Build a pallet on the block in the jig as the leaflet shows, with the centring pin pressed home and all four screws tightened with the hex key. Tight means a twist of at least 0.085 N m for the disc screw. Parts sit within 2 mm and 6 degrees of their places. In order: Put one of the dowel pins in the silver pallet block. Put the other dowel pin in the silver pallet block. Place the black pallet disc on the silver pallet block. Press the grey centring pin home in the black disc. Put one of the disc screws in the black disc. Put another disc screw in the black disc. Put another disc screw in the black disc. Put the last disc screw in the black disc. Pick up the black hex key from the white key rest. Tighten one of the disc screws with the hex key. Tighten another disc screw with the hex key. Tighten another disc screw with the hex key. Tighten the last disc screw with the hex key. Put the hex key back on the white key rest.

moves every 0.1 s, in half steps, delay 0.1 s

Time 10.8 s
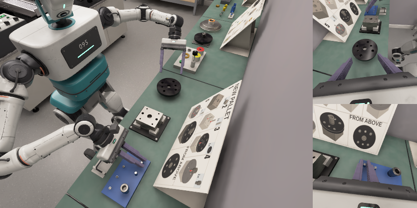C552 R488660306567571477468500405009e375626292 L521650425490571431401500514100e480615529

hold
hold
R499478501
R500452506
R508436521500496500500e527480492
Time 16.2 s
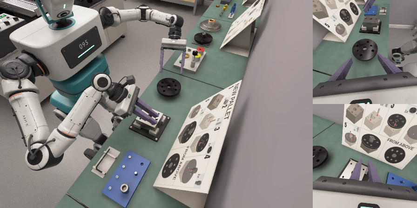C552 R500642342569572487481500402026e408627300 L521650425490571430401500514100e480616529

R464508405500510503500e418482464
R467510405501510501500e419478469
R467514405501512501500
R467518405500512503503
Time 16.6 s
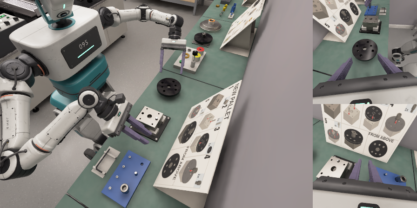C552 R492644321566573482474500403027e391623293 L521650425490571430401500514100e480616529

R467528410500512503500
R470534419499510501500
R477532437499508501500
R485526455499506501500
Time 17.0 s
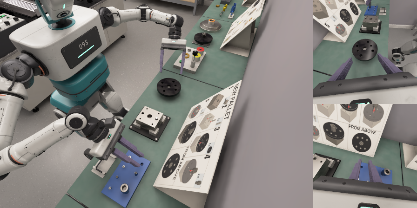C552 R486649304564574478467500406027e375620290 L521650425490571430401500514100e480616529

R491516478
R497506492500502500500
R500500500
hold
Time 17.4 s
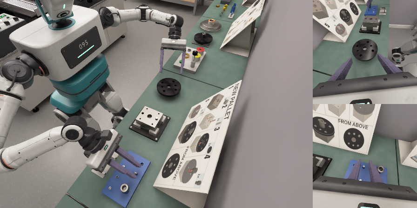C552 R483653296562574475463500407030e371619290 L521650425490571431401500514100e480616529

hold
hold
R500514500500500500496
R500530500500500500492
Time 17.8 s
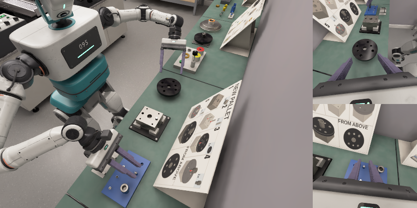C552 R483653296562574475463500407030e371619290 L521650425490571431401500514100e480616529

R500536500
R500530500
R500518500
hold
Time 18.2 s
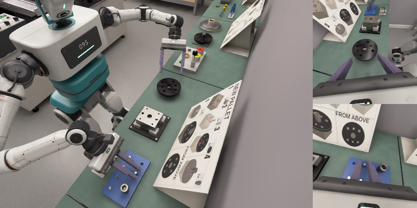C552 R483660296562574475463500407022e370621291 L521650425490571431401500514100e480616529

hold
R500500500501500501478
hold
R500500500500500500500
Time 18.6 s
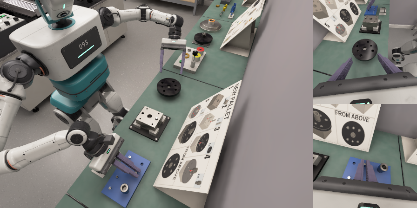C552 R483660296562575475463500407009e370621291 L521650425490571431401500514100e480616529

hold
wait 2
R501476501
R502450507500498500500
R502436530500494500500
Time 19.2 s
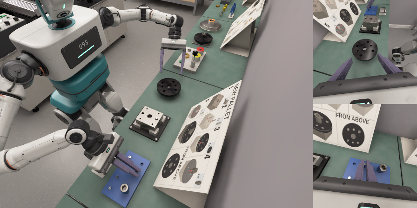C552 R483657296562574475463500407009e370621291 L521650425490571431401500514100e480616529

R503434555500490500500
R505438573500488500500
R506444586500486500500
R508460596500484500500e560498504
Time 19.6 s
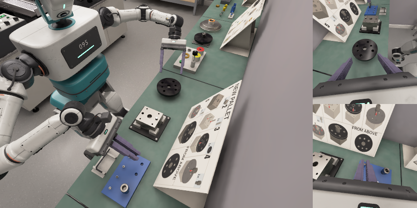C552 R484643309564574480470500405009e376619290 L521650425490571431401500514100e480616529

R507476603500484500500
R507490606500484500500
R507498609501484501500
R507500609501486501500
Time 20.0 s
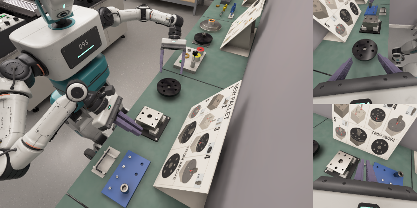C552 R485639331566574488482499402009e390620292 L521650425490571431401500514100e480616529

R508502607500486500500
R507504600500484500500
R505508590501486501500
R503520561503492500500
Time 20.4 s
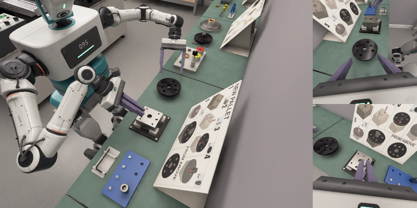C552 R487639351567574494491499400009e407624299 L521650425490571431401500514100e480616529

R502530530501496499500
R499522510
R500508503
hold
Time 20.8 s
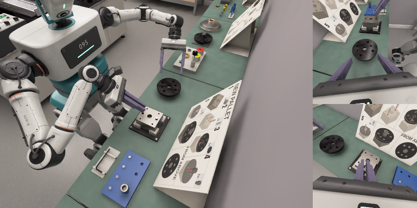C552 R487644360567574497496500400009e411627302 L521650425490571431401500514100e480616529

hold
hold
R499504499
R499508499
R500510500
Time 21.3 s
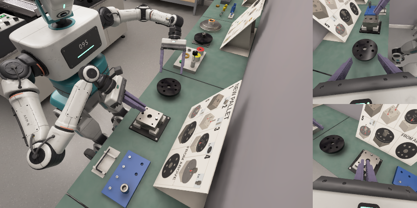C552 R487644360567574497495500400009e411627302 L521650425490571431401500514100e480616529

R500510500
R500510500
R500512500
R500510500
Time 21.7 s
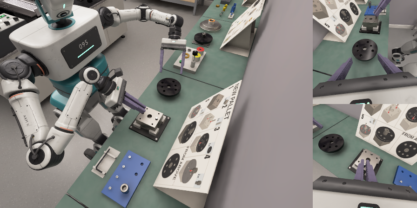C552 R487646360567574497495500400009e410628302 L521650425490571431401500514100e480615529

R500510500
R500510500
R500510500
R500508500
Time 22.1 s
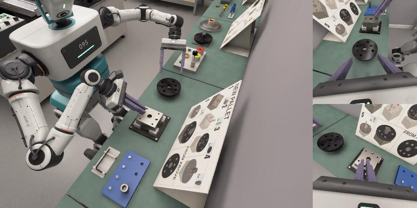C552 R487648360567574497495500400009e409629302 L521650425490571431401500514100e480616529

R500508500
R500506500
hold
hold
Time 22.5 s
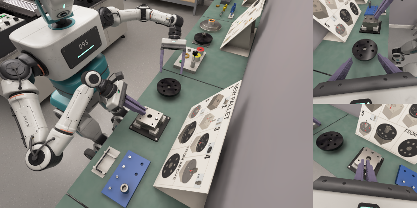C552 R487650360567574497495500400009e408630302 L521650425490571431401500514100e480615529

R500502500499500501515
hold
hold
hold
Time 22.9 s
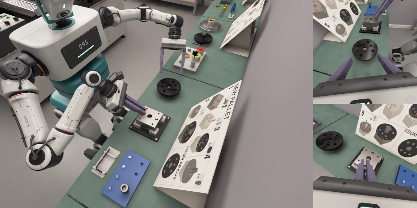C552 R487650360567574497495500400009e408630302 L521650425490571431401500514100e480616529

hold
hold
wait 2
R500484503501490499500
R500470506501476499500 L500502500
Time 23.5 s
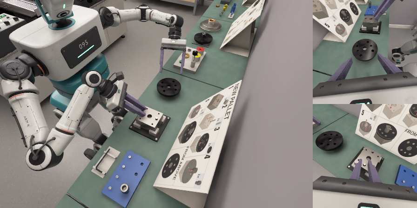C552 R487650360567575497495500400024e408630302 L521650425490571431401500514100e480616529

R504464510501468499500 L499504499
R510466515501464499510
R518476522501462499500 L500504500
R526486528501462499519 L499504501
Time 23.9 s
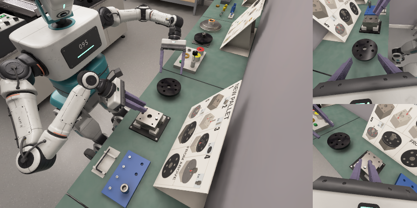C552 R488643362566574512517500401024e405626298 L521650425490571431401500514100e480616529

R532494533501460499500 L499504501
R536500537501460499528 L499504499
R536502537501462499500 L499504499
R533502537501462499509 L499504499
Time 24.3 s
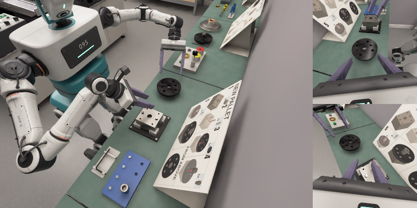C552 R495642369560573531545501411052e407625299 L520651425490571430401500514100e480616529

R533502537501462499500 L499504501
R535504536500462497509 L499504501
R533506535500462497500 L500504500
R529510533501462499509 L499504499
